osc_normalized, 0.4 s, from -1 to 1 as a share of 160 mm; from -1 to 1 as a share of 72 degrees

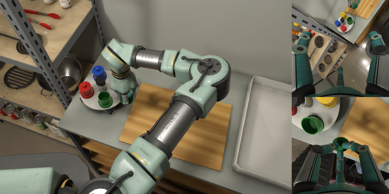R 458 -236 984, -1 0 -100, -44 -90 1, 10, tips 0 -12 146, 12 7 145, -11 6 146. L 373 135 1263, 46 -50 -73, -80 -60 -8, 142, tips 0 82 147, 71 -41 147, -71 -41 147. Base. Camera -30 -308 1784, 52 0 -86, -5 -100 -3

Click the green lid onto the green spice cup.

[0.163, 0.399, -0.065, -0.002, -0.002, 0.000, 1.00, 0.000, 0.000, 0.000, 0.002, -0.009, 0.001, 0.000, 0.000, 0.000, 0.000, 0.007, -0.001, 0.000, 0.000, 0.000, -1.00, 0.000, 0.000, 0.000, 0.000, 0.000, 0.000, 0.000, 0.000, 0.000, 0.000, 0.000, 0.000]
